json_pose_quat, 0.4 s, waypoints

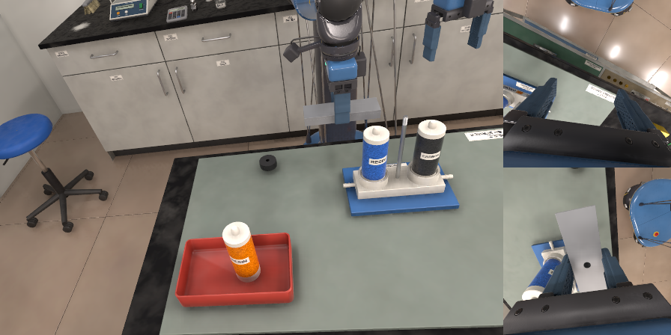R 565 -285 155, 0 0 -100, -96 28 0, 46. L 518 -13 196, 0 0 -100, 0 100 0, 94. Camera 1149 -540 594, -74 7 -67, 24 96 -17
{"right": {"position": [0.565, -0.285, 0.155], "rotation": [0.002, -0.600, 0.800, 0.000], "gripper": 0.046}, "left": {"position": [0.518, -0.013, 0.196], "rotation": [0.000, 0.000, -1.000, 0.000], "gripper": 0.094}}

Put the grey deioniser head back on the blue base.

{"right": {"position": [0.622, -0.240, 0.220], "rotation": [0.002, -0.598, 0.801, -0.001], "gripper": 0.036}, "left": {"position": [0.518, -0.012, 0.196]}}
